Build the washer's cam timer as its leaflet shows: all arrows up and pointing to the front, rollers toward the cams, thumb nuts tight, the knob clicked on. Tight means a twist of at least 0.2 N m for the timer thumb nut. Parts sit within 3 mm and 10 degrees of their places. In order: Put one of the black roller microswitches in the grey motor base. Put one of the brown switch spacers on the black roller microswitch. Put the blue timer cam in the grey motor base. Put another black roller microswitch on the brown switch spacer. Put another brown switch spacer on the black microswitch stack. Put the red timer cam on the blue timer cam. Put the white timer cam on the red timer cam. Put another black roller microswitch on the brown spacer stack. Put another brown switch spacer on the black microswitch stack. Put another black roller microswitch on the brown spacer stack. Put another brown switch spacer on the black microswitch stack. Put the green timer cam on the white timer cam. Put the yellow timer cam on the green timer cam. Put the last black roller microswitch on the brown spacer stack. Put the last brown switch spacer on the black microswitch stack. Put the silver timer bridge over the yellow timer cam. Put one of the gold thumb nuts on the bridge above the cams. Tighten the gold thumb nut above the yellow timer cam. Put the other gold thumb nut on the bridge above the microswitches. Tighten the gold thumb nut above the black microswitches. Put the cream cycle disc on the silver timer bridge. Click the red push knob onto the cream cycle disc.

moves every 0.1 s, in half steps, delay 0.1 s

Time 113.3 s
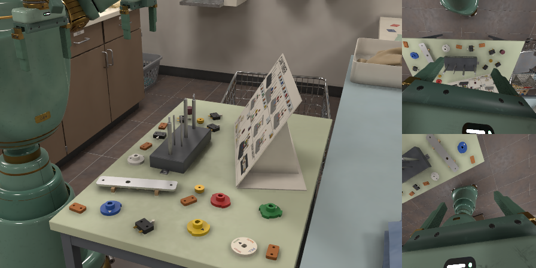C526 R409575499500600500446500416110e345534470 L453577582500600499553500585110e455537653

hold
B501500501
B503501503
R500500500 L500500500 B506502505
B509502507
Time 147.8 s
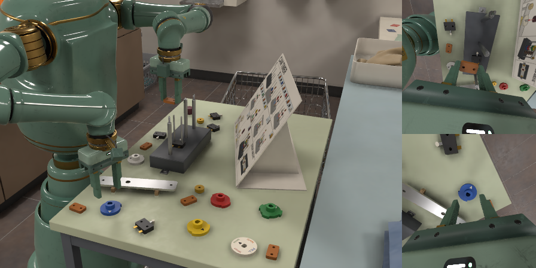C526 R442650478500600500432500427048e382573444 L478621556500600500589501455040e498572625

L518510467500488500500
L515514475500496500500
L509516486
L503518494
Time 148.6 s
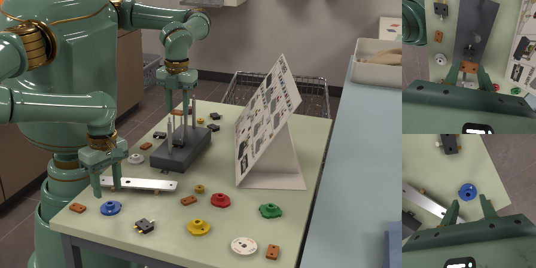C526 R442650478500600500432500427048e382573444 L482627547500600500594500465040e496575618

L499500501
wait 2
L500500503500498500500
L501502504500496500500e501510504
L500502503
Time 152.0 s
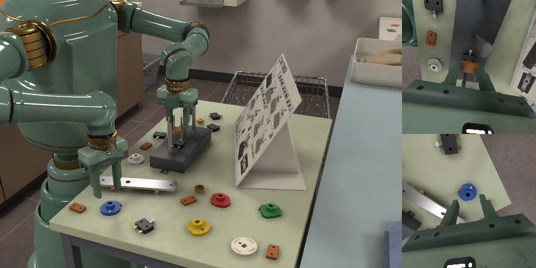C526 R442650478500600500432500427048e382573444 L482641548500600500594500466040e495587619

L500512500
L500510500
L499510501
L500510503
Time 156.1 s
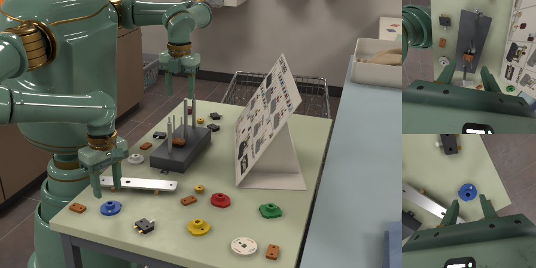C526 R442650478500600500432500427048e382573444 L485617556500600500593500463058e498569625

L527492576500524500500e504508575
L529496582501526501500e499512579
L530500583503526500500e497518582
L535502585501526499500
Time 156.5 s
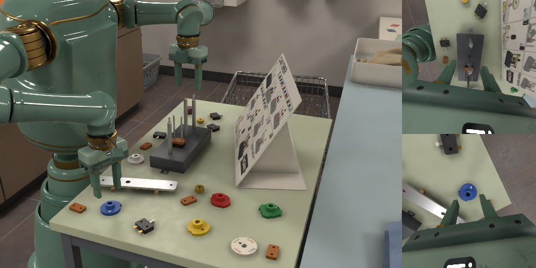C526 R442650478500600500432500427048e382573444 L491615572500600499585500447058e499571641

L537504585501526501500
L537504585501526501500
L537504585501526499500
L535508582501526499500
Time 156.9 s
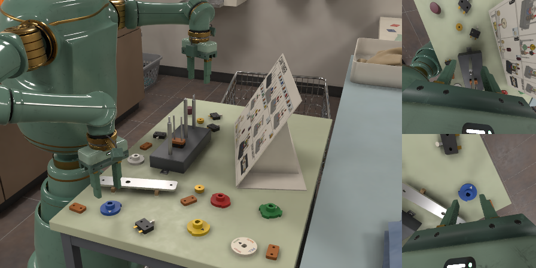C526 R442650478500600500432500427048e382573444 L499616591499600499572500431058e496576659

L533512581501526501500
L533522581501526501500e468534562
L534532578501526499500
L531548569501524499500
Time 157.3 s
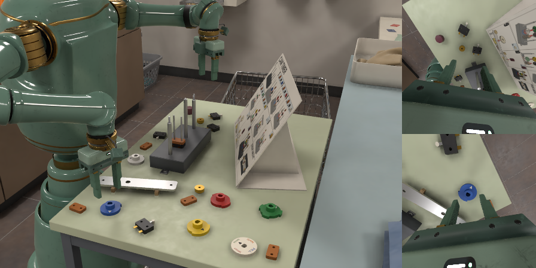C526 R442650478500600500432500427048e382573444 L506620608499600500557500418058e490581675

L527562562501524499500
L521576549500524500500
L516582535500524500500
L510584520501518499500
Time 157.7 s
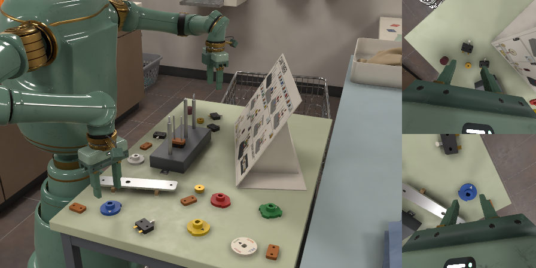C526 R442650478500600500432500427048e382574444 L512634620499600500541500409058e482591684

L504582510500510497500
L500574503
L500560497
L499548496500500500500
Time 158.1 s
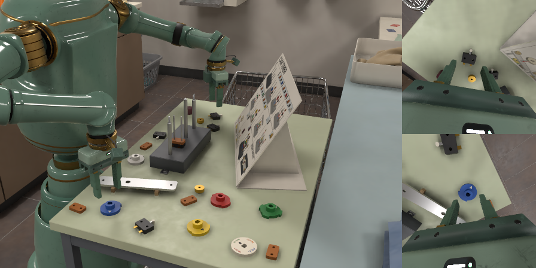C526 R442650478500600500432500427048e382574444 L513651622500600500535500406058e477601685

L499538499e488526492
L497526500
L499514501
L499506501
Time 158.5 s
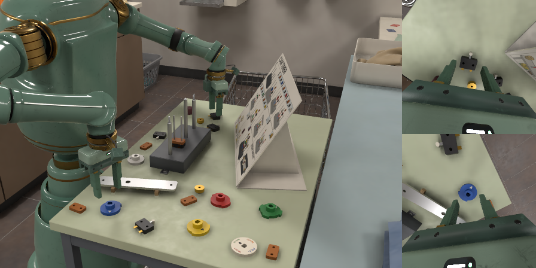C526 R442650478500600500432500427048e382573444 L513659622499600500535500406058e475606683

hold
hold
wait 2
R500500500 L500500500
R500504500
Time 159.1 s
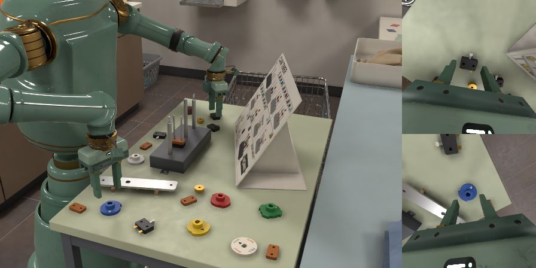C526 R442650478500600500432500427048e382573444 L513659622499600500535500406058e474606683

R501510501
R501512501
R501510501
R501510501
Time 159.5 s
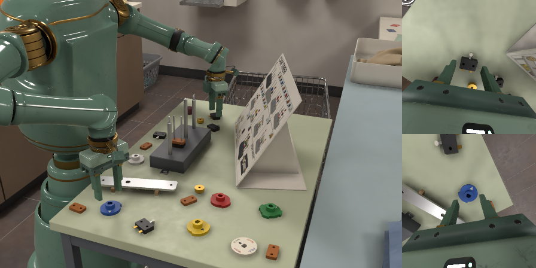C526 R442652478500600500432500427048e383573444 L513659622499600500535500406058e474606683

R500510500
R500510500
R500510500
R499510501
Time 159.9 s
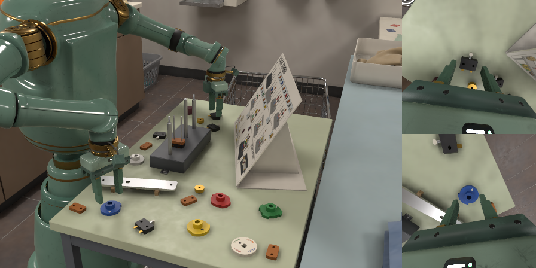C526 R443655478500600500432500427048e384574444 L513659622499600500535500406058e474606683

R497508500
R500508500
R500510500
R499510501
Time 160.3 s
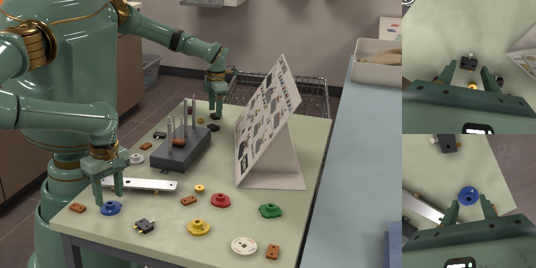C526 R443657478500600500432500427048e385574444 L513659622499600500535500406058e474606683

R499510501
R499510501
R500510500
R500510500
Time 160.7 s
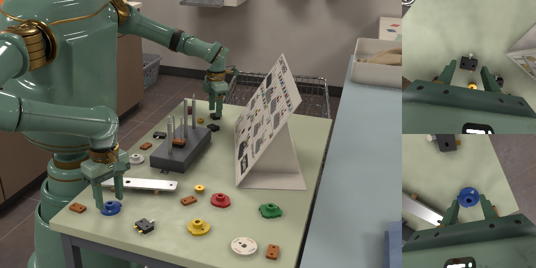C526 R442659478500600500432500427048e385575444 L513659622499600500535500406058e474606683

R499510499
R499508499
R500506500
hold
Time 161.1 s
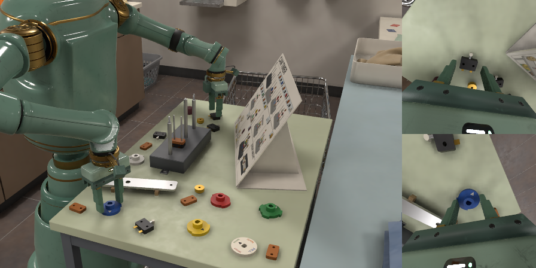C526 R443661478500600500432500427048e386575444 L513659622499600500535500406058e474606683

R499502501
hold
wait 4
R499498499
hold
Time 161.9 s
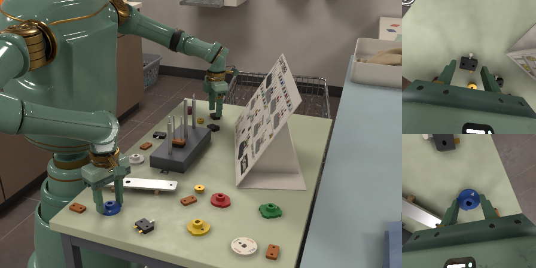C526 R442662478500600500432500427048e387576444 L513659622499600500535500406058e474606683

hold
hold
R499498501500500500464
hold
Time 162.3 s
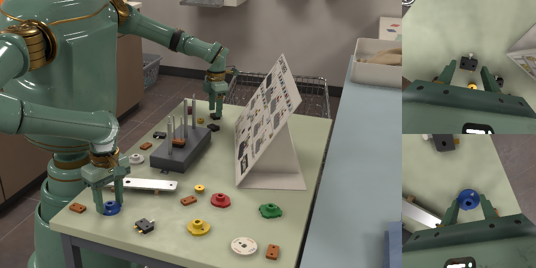C526 R442662478500600500432500427048e386576444 L513659622499600500535500406058e474606683

R500500500
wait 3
R500496500
R499492501
R499484501500504500500
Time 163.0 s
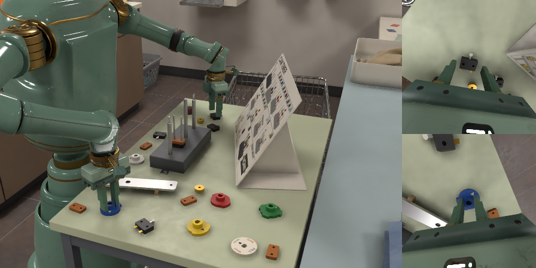C526 R442661478500600500432500427023e386576444 L513659622499600500535500406058e474606683

R497476500500510500500
R499466499500518500500
R500456500500524500500
R501450504500530500500
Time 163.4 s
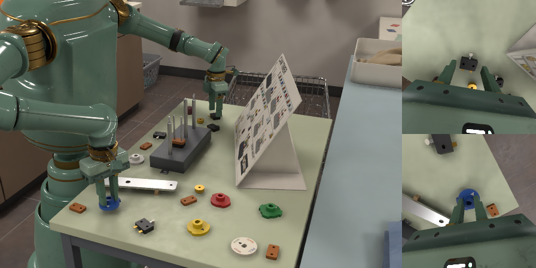C526 R442656478500600500426500432023e384575444 L513659622499600500535500406058e474606683

R505442509500534500500
R509436516500536500500
R512432525501536501500
R518434532501536501500
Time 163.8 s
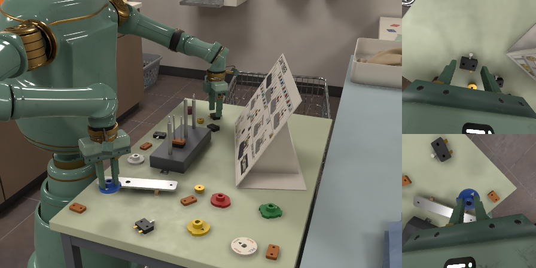C526 R443644480501600500412500453023e382572444 L513659622499600500535500406058e474606683

R524436541500536500500
R528440548500536500500
R529444552500536500500e562470505
R530452556501536501500e569468510
